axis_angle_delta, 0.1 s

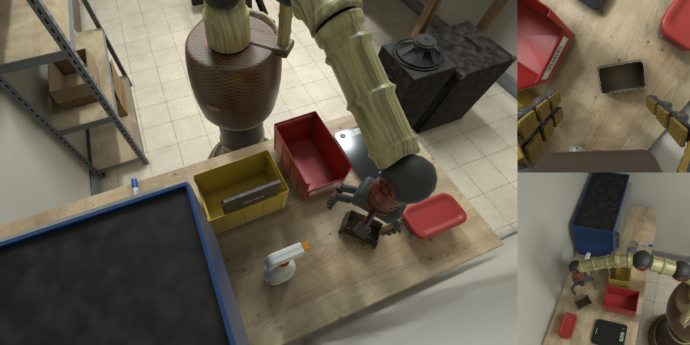R 497 609 135, -14 -4 -99, 17 98 -6, 126. Camera 830 490 807, -45 -21 -87, -41 91 -1

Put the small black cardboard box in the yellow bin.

position: -0.2 2.8 -2.1; rotation: 0.49 0.29 0.82 6.0; gripper: 13.2
